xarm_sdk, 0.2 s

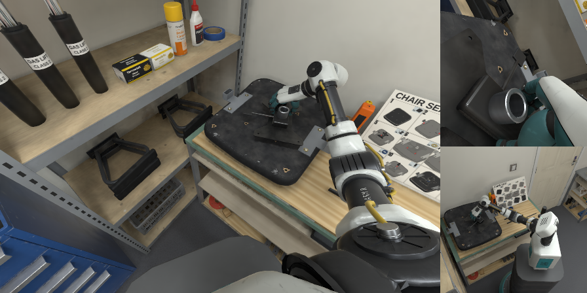R 546 -477 167, 21 -14 -97, 57 82 0, 52, tips 15 13 124, 21 79 125, 4 80 125, -12 80 122, -27 75 109. Base. Head -20 50. Camera 75 -34 677, 59 -22 -78, -34 -94 0
arm.set_servo_cartesian([546.1, -476.5, 167.4, 179.8, 14.6, 145.5])
arm.set_gripper_position(460)
arm.move_thumb(15.4, 12.6, 124.5)
arm.move_index(20.9, 79.4, 125.3)
arm.move_middle(4.4, 79.6, 125.4)
arm.move_ring(-11.6, 79.6, 121.7)
arm.move_little(-27.1, 74.6, 109.2)
base.move(0.0, 0.0, 0.0)
head.move(-19.9, 50.0)

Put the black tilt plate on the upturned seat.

arm.set_servo_cartesian([561.8, -482.3, 167.3, 179.6, 15.0, 138.4])
arm.set_gripper_position(327)
arm.move_thumb(14.8, 47.6, 115.5)
arm.move_index(20.3, 59.2, 121.3)
arm.move_middle(4.1, 67.7, 122.4)
arm.move_ring(-11.2, 74.6, 120.9)
arm.move_little(-27.0, 74.5, 109.1)
base.move(0.1, 0.1, 0.0)
